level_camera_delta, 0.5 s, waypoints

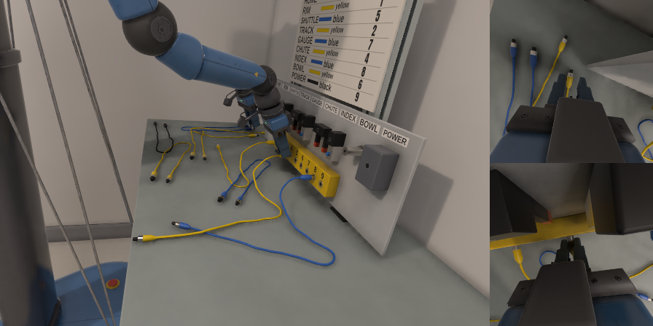R 152 291 830, 43 90 11, 25 0 -97, 13. L 71 299 1164, 37 91 20, 47 0 -88, 27. Base. Camera 362, 4 38 92, 99 -12 0

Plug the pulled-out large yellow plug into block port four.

R499499500500501500513 L500500500 B500500500
